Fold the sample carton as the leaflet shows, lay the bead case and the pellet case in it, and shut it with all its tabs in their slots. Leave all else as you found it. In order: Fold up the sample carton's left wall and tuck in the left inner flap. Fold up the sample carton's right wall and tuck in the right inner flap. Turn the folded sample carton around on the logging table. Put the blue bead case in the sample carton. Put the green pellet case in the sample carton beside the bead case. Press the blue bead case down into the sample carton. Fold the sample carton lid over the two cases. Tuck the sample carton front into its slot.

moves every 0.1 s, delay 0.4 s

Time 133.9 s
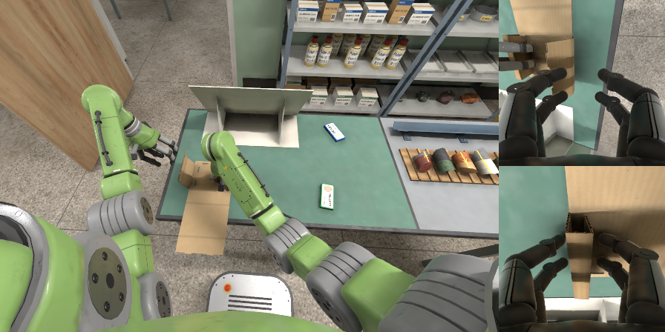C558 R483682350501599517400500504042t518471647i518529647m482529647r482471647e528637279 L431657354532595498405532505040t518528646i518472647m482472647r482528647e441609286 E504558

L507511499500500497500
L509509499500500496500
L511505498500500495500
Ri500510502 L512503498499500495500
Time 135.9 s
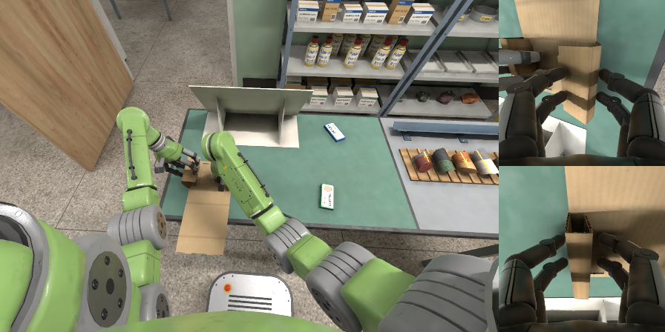C558 R483682350501599517400500504042t518471647i518529646m482529647r482471647e528637280 L447673353535593497407535505041t518529646i518472647m482471647r482529647e447619281 E504558

L500499500t500498500i500501499
L499496500500500499500
L496493500500500498500
L492491501500500498500t500498500r500498499
L490491501500500498500t500494499i500509499m500510498r500490498
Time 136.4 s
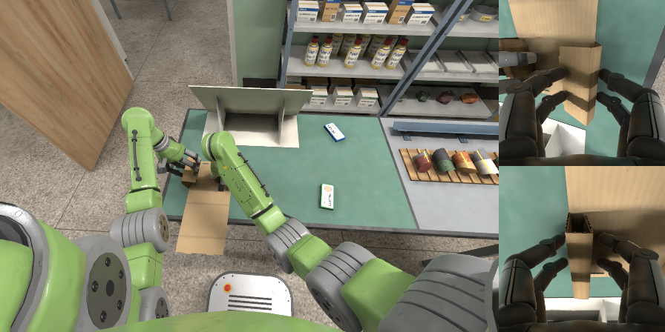C558 R483682350501599517400500504042t518471647i518529647m482529647r482471647e528637280 L447673353534594497406534505041t518529646i518472647m482471647r482529647e447619281 E504558

L489491501500500498500t500494498i500509498m500511497r500490497
L490491500499500497500t500493498i500510498m500512497r500490498
L491492500t500493499i500509498m500511498r500491498
L493493501500500499500t500494499i500508498m500509498r500492498
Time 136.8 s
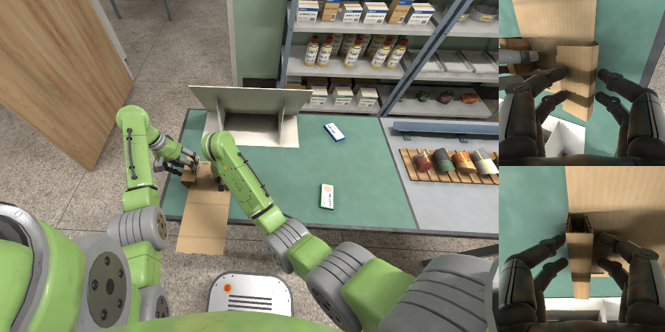C558 R483682350501599517400500504043t518471647i518529647m482529647r482471647e528637280 L445670353536593497407536505038t518527647i518472646m482471647r482527646e445617282 E504558

L495496500500500499500t500493499i500509498m500509498r500491498
L497497500t500493498i500509498m500509498r500491498
Lt500493498i500509498m500508498r500491498
Lt500503503i500495504m500495504r500505504
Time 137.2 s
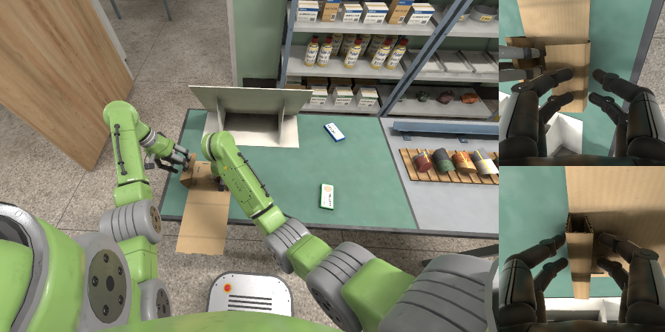C558 R483682350501599517400500504042t518471647i518529647m482529647r482471647e528637280 L441667354539592497408539505018t518518645i518484644m482484644r482515644e443614284 E504558

Lt500503504i500496505m500496505r500504505
L501500500t500502503i500496504m500497504r500503504
Ri500509502 L502499500t500497501i500502502m500502502r500498502
Lt500495500i500504500m500505500r500495500
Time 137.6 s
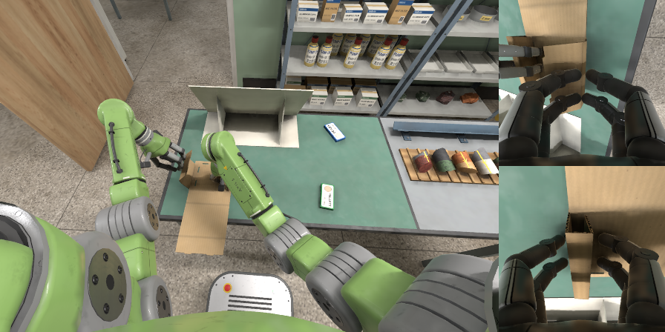C558 R483682350501599517400500504042t518471647i518529647m482529647r482471647e528637280 L439666354540592497409540505000t518510643i518494642m482493642r482506642e442614284 E504558

Lt500495500i500505500m500505500r500494500
Lt500495500i500506500m500506500
Lt500495500r500497500
Lt500496498i500506497m500507497r500493497
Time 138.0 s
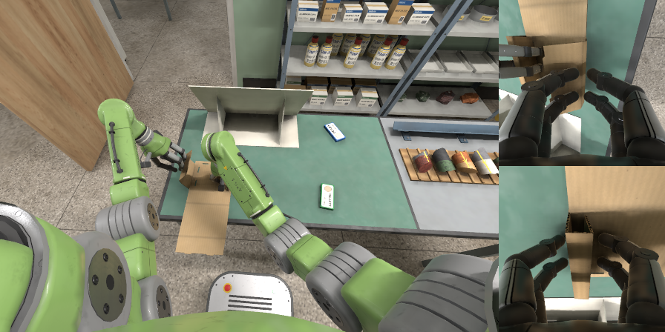C558 R483682350501599517400500504042t518471647i518529647m482529647r482471647e528637279 L440665354540592497409540505007t518512647i518489647m482489647r482510647e443614284 E504558

Lt500487494i500518490m500519490r500480490
Lt500478487i500531480m500532479r500468479
Lt500473483i500537473m500538472r500461471
Lr500462472
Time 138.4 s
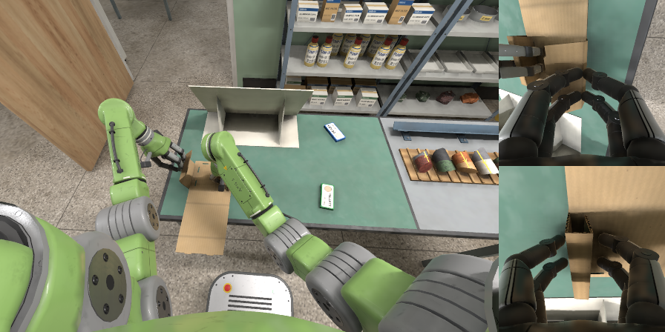C558 R483682350501599517400500504042t518471647i518529646m482529647r482471647e528637279 L440665354540592497409540505000t518506646i518495646m482494647r482506647e443614284 E504558

hold
hold
hold
Ri500509503 L500500500
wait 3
L500502500
L500505500
L502505500
L503504500500500501500
L505503499500500502500
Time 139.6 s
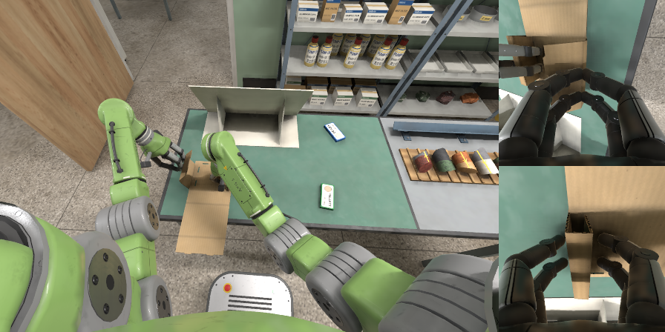C558 R483682350501599517400500504042t518471647i518529647m482529647r482471647e528637279 L440666354540592497409540505000t518505646i518495646m482495646r482504646e442614284 E504558

L506502499500500503500
L507502499500500503500m500537473
L508503498500500503500
L508503498500500503500
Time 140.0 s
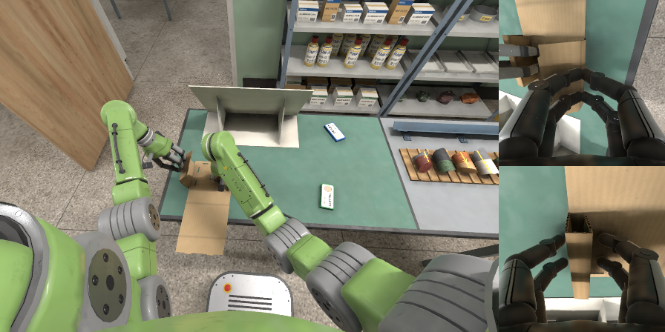C558 R483682350501599517400500504042t518471647i518529647m482529647r482471647e528637279 L440668354539592497408539505000t518505646i518495646m482495646r482505646e443615284 E504558

L508504498500500503500
L508505498500500504500
L508506499500500505500t500476485i500535476m500535476r500463474
Ri500510502 L507506499499501506500t500480488i500530481m500530481r500468480
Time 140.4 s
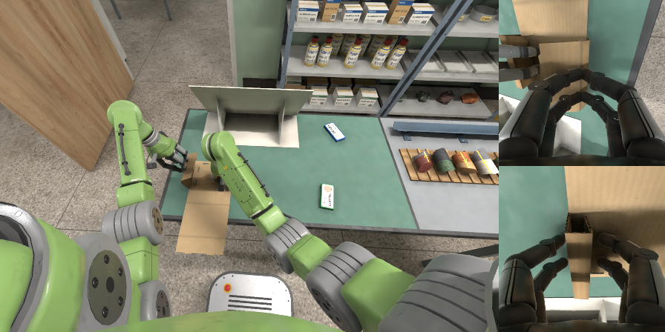C558 R483682350501599517400500504042t518471647i518529647m482529647r482471647e528637280 L442668354535594498406535505000t518505646i518495646m482496646r482505646e445616283 E504558

L507506498499501506500t500484492i500524486m500525486r500474485
L507505498500500506500t500488494i500519490m500519490r500479489
L506504498500500506500t500491496i500515493m500515493r500483492
L505503498500500504500t500490495i500516492m500517492r500483491
